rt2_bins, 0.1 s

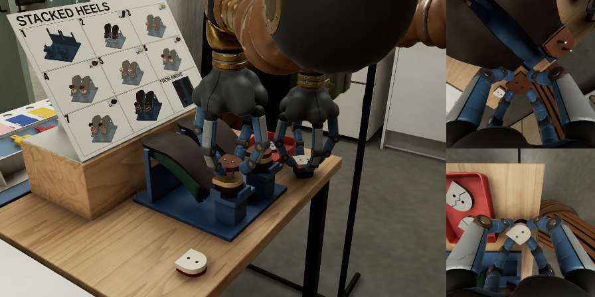R 359 -414 42, 0 0 -100, -64 77 0, 45, tips 0 -33 179, 31 0 180, 0 32 179, -32 0 179. L 419 -154 141, 0 0 -100, -8 -100 0, 44, tips 0 31 179, 31 0 179, 0 -32 180, -31 0 179. Camera 59 504 529, 45 -78 -44, -87 -49 -1

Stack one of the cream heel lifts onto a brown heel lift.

0 128 128 128 128 128 128 220 128 130 127 124 128 126 128 124 126 132 128 126 128 128 126 128 128 128 217 128 128 128 128 128 128 128 128 128 128 128 128
